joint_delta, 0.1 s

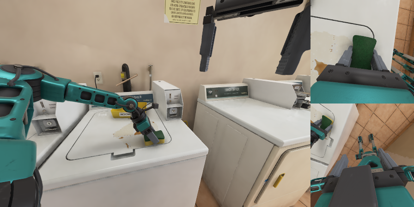R joints 135 1 -81 64 -51 115 -104, 345 36 1268, 0 0 -100, 0 -100 0, 94. L joints -39 115 26 113 -69 39 -15, 462 286 936, 36 -35 -87, -70 -71 0, 55. Torso joints 157. Camera 118 51 1270, 78 52 -36, 55 -83 0

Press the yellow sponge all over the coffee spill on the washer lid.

R500500500499500500500500 L496500499499499497498499
